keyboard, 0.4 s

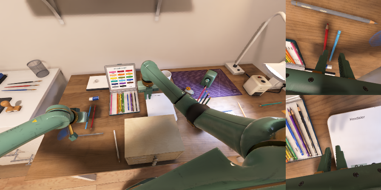R 28 543 439, 0 100 0, 99 0 14, 12. L -323 566 306, -4 89 45, -100 0 -9, 26. Base. Head -22 50. Camera 625, 0 77 64, 100 0 0

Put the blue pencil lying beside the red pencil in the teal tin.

L> a3 f22 s1
